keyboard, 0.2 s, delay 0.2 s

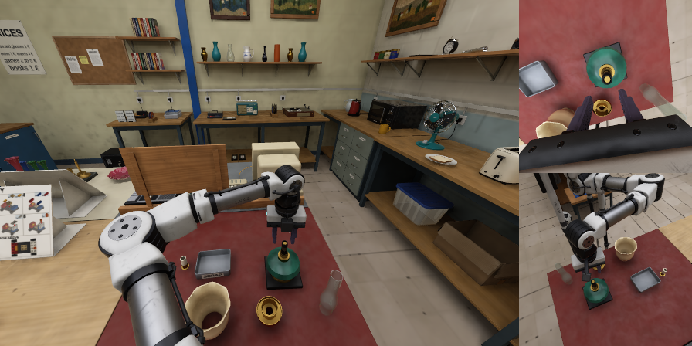R 78 479 421, 0 100 0, 100 0 -3, 46. Base. Camera 1507, 0 49 87, 100 0 0

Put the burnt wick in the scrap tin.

> d2 f1 w5 q1
